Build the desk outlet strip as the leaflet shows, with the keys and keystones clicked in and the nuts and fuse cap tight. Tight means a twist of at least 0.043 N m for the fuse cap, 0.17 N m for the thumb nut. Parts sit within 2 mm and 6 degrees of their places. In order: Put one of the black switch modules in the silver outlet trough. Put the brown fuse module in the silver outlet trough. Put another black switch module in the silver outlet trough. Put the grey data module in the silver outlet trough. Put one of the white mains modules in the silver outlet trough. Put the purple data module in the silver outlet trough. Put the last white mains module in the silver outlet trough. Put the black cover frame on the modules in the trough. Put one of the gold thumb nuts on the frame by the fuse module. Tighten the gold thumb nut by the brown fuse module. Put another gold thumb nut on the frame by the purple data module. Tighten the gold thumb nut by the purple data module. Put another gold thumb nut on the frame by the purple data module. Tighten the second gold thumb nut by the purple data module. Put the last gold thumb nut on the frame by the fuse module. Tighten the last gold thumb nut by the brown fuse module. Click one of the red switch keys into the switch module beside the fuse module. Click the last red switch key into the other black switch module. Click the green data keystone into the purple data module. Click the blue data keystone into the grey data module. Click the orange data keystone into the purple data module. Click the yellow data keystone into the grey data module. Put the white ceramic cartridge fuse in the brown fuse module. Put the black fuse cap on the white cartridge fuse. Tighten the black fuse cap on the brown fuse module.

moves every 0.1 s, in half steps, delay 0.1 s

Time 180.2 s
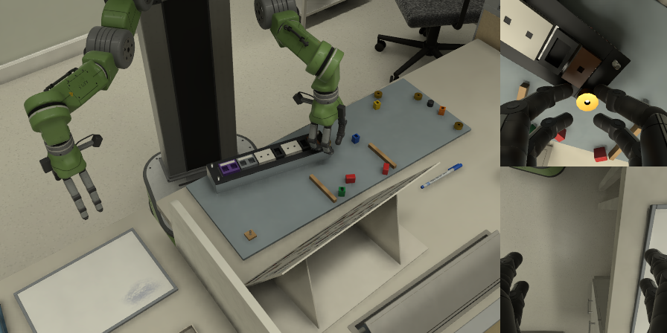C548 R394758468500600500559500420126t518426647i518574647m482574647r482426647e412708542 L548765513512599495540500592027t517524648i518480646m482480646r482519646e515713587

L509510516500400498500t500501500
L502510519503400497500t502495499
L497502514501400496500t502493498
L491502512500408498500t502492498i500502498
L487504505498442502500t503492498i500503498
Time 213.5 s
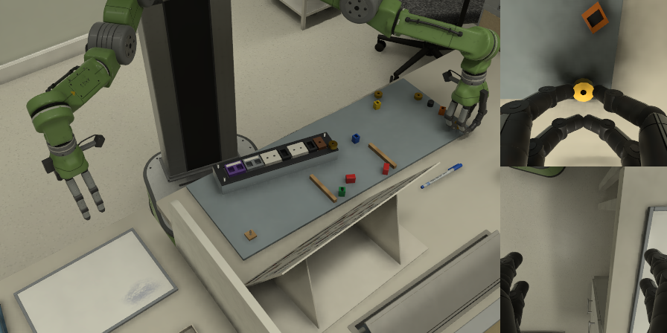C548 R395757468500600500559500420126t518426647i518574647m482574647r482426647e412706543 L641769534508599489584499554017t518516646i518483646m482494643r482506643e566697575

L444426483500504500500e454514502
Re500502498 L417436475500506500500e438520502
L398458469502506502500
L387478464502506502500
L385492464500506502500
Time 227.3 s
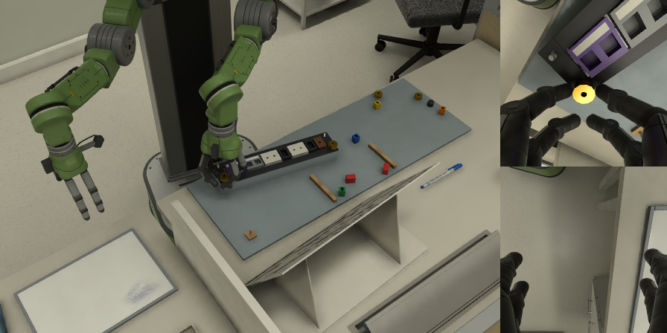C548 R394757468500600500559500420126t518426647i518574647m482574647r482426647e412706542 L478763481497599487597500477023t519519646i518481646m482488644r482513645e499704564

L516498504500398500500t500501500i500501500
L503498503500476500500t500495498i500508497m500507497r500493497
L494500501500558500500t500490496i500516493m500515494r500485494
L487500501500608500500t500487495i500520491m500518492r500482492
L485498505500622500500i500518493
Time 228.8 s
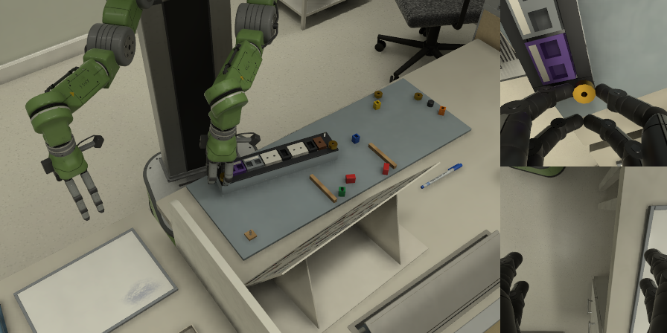C548 R394758468500600500559500420126t518426647i518574647m482574647r482426647e412706542 L475764484487599496533501406023t519520646i518481646m482492643r482508643e500705561

L508498490498374500500
L512498490498374500500m500497501r500503501
L516500493498374500500m500492502r500508502
L517498496498376500500t499501501i500501501m500493504r500507504
L518498502500380500500t499498499i500503499m500498502r500502502
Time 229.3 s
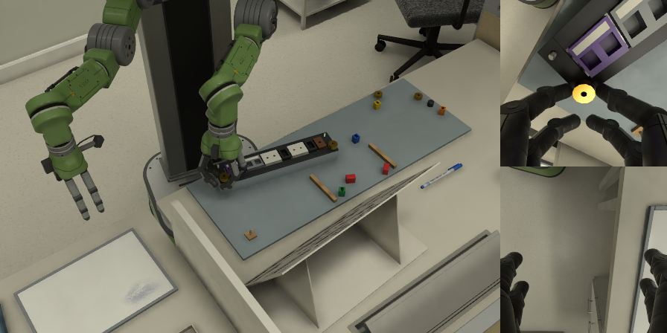C548 R394758468500600500559500420126t518426647i518574647m482574647r482426647e412706542 L479764481499599486599499487023t519520646i518480646m482486644r482514645e499703564

L514498503500398500500t499493498i500511497m500508498r500491498
L503498503500476500500t500487495i500518493m500517493r500483493
L494498501500558500500t500488496i500519493m500517493r500483493
L487498501500608500500t500487495i500519492
L485498505500622500500
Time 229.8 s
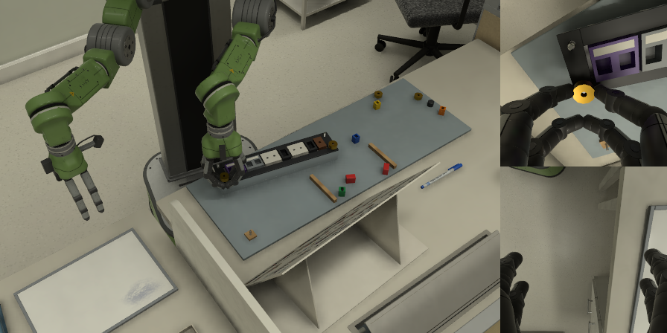C548 R394758468500600500559500420126t518426647i518574647m482574647r482426647e412706542 L479764481499599487599499489017t519517646i518483646m482494643r482506643e499702564

L486498509500626502500
L487498511500626502500
L488498516500626500500
L492498517500624500500t500491497i500514495m500508497r500492497
L496498518502622500500t500497499i500505499m500503499r500497499
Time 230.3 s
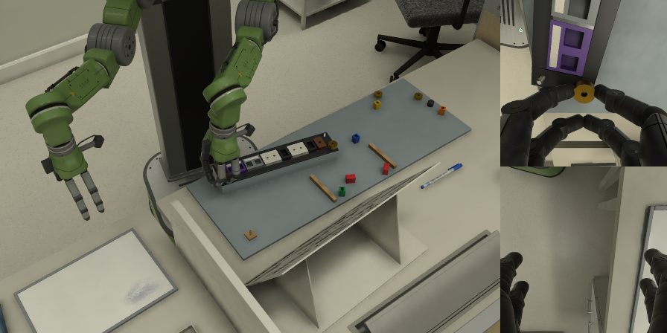C548 R394757468500600500560500420126t518426647i518574647m482574647r482426647e412706542 L476764483488599494545500410017t518517646i518484646m482494643r482506643e500704563

L498498518502610500500t500501500i500499500m500499500r500501500
L499498512500568500500i500499500m500499500r500501500
L501498506500526502500t500501500i500498500m500498500r500502500
hold
L503500503500500500500
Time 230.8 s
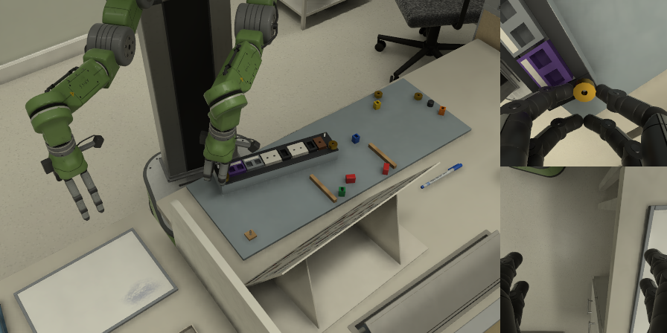C548 R394758468500600500559500420126t518426647i518574647m482574647r482426647e412706542 L475764486486599503483500401021t519519646i518482646m482492643r482508644e500705560

hold
L502498502500494500500i500498500
L502498498500466500500
L503498495500434498500
L504498491500404498500i500501500
L505498487498384500500t500500499
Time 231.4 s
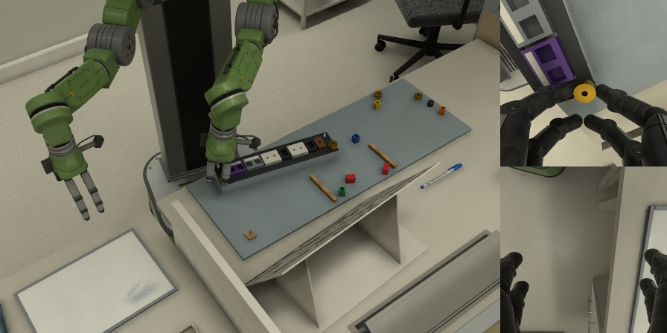C548 R394758468500600500560500420126t518426647i518574647m482574647r482426647e412706542 L475764484487599499514501401023t519520646i518480646m482492643r482508644e500704561

L509498488498376500500
L510498490498374500500t500499500
L514498493498374500500t500498500
L515500495498378500500t500500501i500502500m500493503r500507503
L515498497500392500500i500503499m500497502r500502502
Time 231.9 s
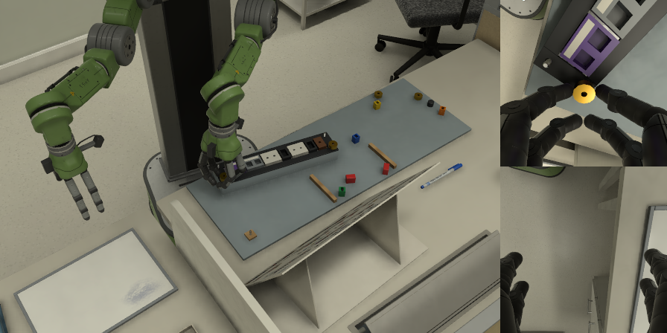C548 R394757468500600500559500420126t518426647i518574647m482574647r482426647e412706542 L478763481496599487594500467022t519519646i518481646m482491644r482509644e499702564

L512498501500418500500t500495498i500511496m500506498r500494498
L502498502500496500500t500489496i500518493m500516493r500484493
L493500505500574500500t500488495i500519492m500516492r500484492
L488498506500616500500t500488496i500519493m500512495r500487495
L488498510500626500500m500512495r500488495
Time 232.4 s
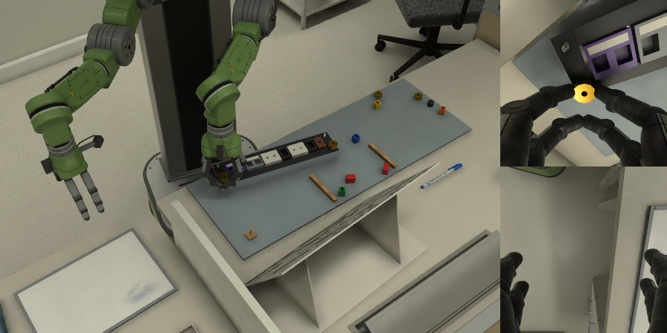C548 R394758468500600500559500420126t518426647i518574647m482574647r482426647e412706542 L478764481497599487597500476017t519517645i518484645m482494643r482506643e499702564

L489498514500628500500
L490498516502628500500t500492497i500515495m500509496r500491496
L494500517502626500500t500497499i500505499m500503499r500497499
L496500516502610502500t500500499i500499500m500499500r500501500
L501498506500528502500t500501500i500498500m500499500
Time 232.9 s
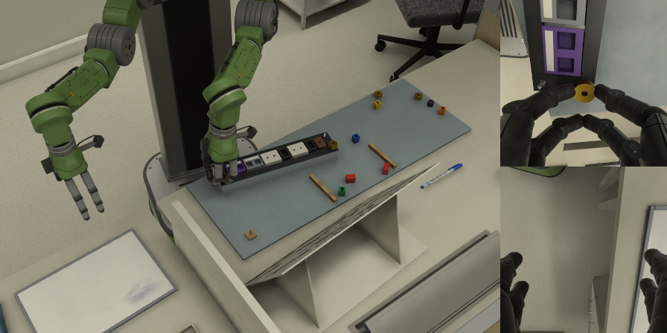C548 R394757468500600500559500420126t518426647i518574647m482574647r482426647e412706542 L475764484488599496532500405018t519518646i518484646m482494644r482506644e500704561

L503500495500438500500i500498499m500498499r500502499
L507498489498386500500
L508498490498374500500
L512498490498372500500t500500499
L514498491498374500500t500499501i500501501m500493504r500508504
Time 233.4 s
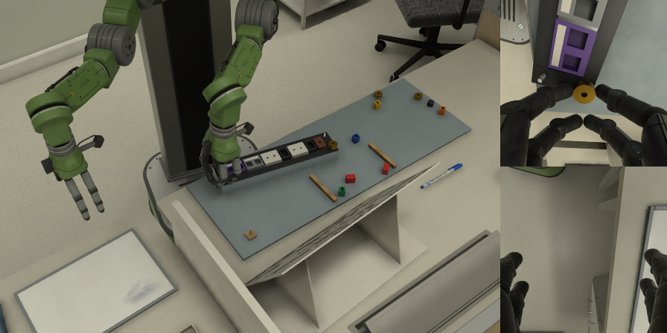C548 R394757468500600500560500420126t518426647i518574647m482574647r482426647e412706542 L477763482492599490576500435022t519519646i518481646m482492643r482508643e500702564

L517500496500374500500t500497501i500502501r500507503
L515498499500390500500i500498501m500494503
L504498501500472500500t500499499i500503499m500502499r500497499
L491498504500564500500t500495497i500511496m500511496r500489496
L486498507500616500500t500498500i500504500m500499500r500501501
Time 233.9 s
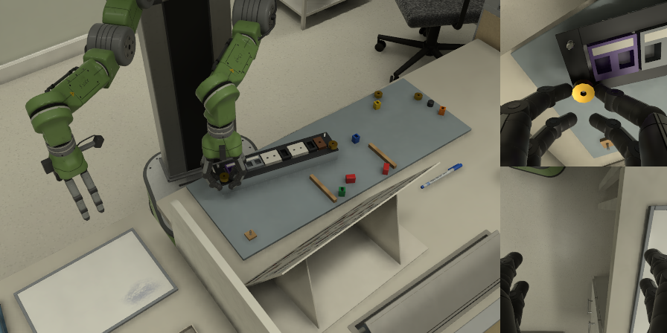C548 R394758468500600500559500420126t518426647i518574647m482574647r482426647e412706542 L479764481500599487600499497021t519518646i518481646m482487646r482513646e499701564

Re500498498 L488498510500626502500e505520495
L489498512500626502500t499497500i500503500
L490500516500626500500t499500500i500501500m500493501r500507501
L492500517500626500500t499501500i500500499m500494501r500506500
L495500515502610500500t500501499m500496500
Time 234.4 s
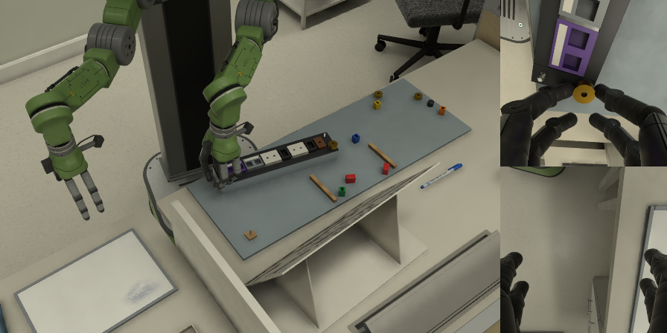C548 R394757468500600500559500420126t518426647i518574647m482574647r482426647e412706542 L476764483489599493552500415020t518518647i518482647m482485646r482515647e500704562

L499498506500528500500t500501499m500498500
L503498495500436500500t500500499i500499500
L507498489498384500500
L511498488498374500500
L514498491498374500500
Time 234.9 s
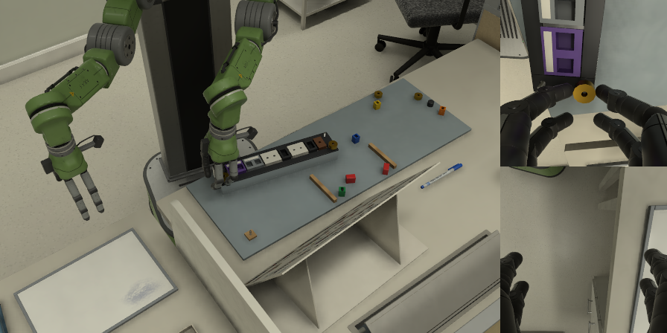C548 R394757468500600500559500420126t518426647i518574647m482574647r482426647e412706542 L476764483490599492560500420023t518520646i518481646m482481647r482520647e500703563

L516498493498374500500t500498500i500502500m500503500r500497500
L515500497498374500500i500503499m500503499r500496499
L515500499498390500500t500494498i500510497m500509497r500490497
L506498501500474500500t500490496i500516494m500515494r500485494
L493498503500564502500t500488495i500519493m500517493r500483493
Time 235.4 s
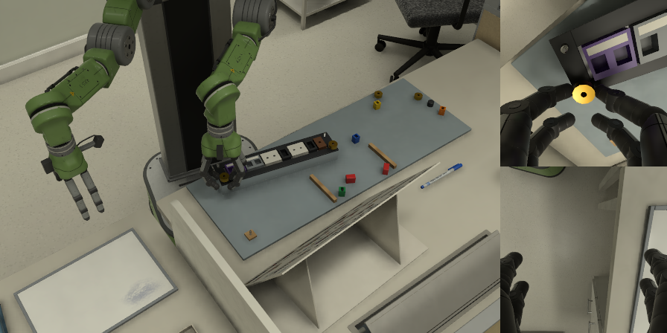C548 R394758468500600500559500420126t518426647i518574647m482574647r482426647e412706542 L480764481501599487600499504020t518518646i518482646m482484646r482516646e499701564

L487498505500614502500m500512495
L486498509500626500500t500487495i500520492m500509496r500491496
L487498511500628500500m500508497r500492497
L489498514502626500500t500490497i500515495m500506498r500494498
L492498517502626500500t500497499i500505498m500502499r500498499
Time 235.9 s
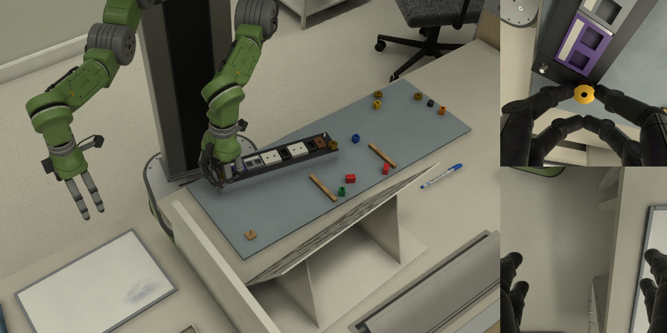C548 R394757468500600500560500420126t518426647i518574647m482574647r482426647e412706542 L476764482490599492561500421017t518517646i518484646m482494642r482506642e500703562

L496498518500618500500t500500499i500499500m500499500r500501500
L499498514500576502500t500501500i500498500m500499500
L500498508500532502500m500499500r500501500
L501498504500506500500
hold
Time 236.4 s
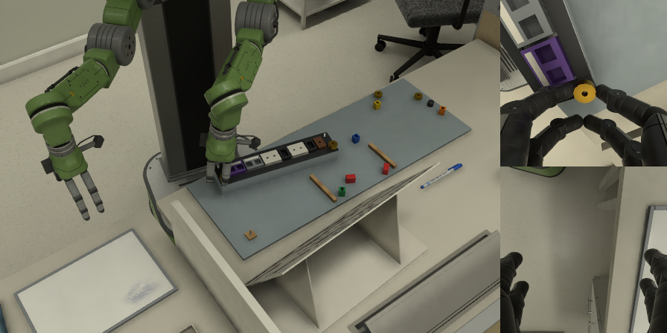C548 R394758468500600500560500420126t518426647i518574647m482574647r482426647e412706542 L475764485486599501497500400021t518519646i518482646m482492643r482508643e500704560

L500500500500490500500t500499499
L501500496500450500500
L502498490500406500500
L505498489500382500500
L511498488500376500500
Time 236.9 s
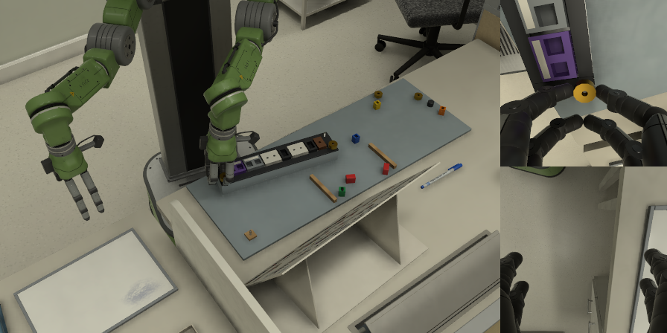C548 R394758468500600500559500420126t518426647i518574647m482574647r482426647e412706542 L475764483488599495540501408022t518519646i518482646m482492643r482508643e500703562

L514498491498374500500
L516498493498374500500t500502501i500502501m500492504r500508504
L515498497500374500500t500499500i500504499m500496503r500503503
L514498501500392500500t500493498i500512496m500504499r500495499
L504498501500472500500t500488495i500518492m500515493r500484493
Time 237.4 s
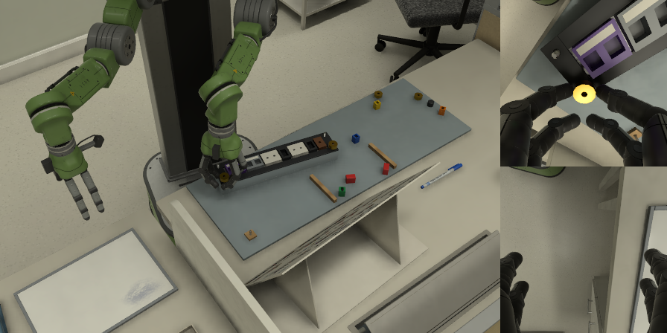C548 R394757468500600500559500420126t518426647i518574647m482574647r482426647e412706542 L478764481498599487599500484022t518520646i518482647m482488645r482512645e499701564

L493500503500562500500t500488495i500518492m500516492r500485492
L487498505500614500500t500488496i500519493m500512495r500488495
L486498509500626500500i500518493
L487498511500626500500
L489498514500626502500t500491497i500514495m500508497r500492496
